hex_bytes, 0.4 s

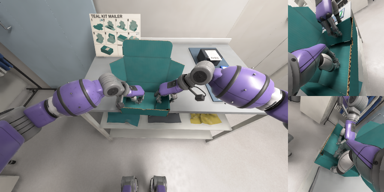R 108 447 290, 6 100 6, -98 5 17, 34, tips 15 23 124, 23 72 125, 6 74 125, -10 40 65. L -35 490 311, -2 100 5, -87 0 -50, 0, tips 15 -46 123, 22 -50 124, 5 -47 123, -10 -43 56. Base. Head 0 54. Camera 1327, 0 81 58, 100 0 0

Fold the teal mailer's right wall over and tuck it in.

7FF7DF815800800800DC07FE8137FC8007D37F68007D67F88008007F4800800800800800800FFF800800800800800800800800800800800800800800800800800
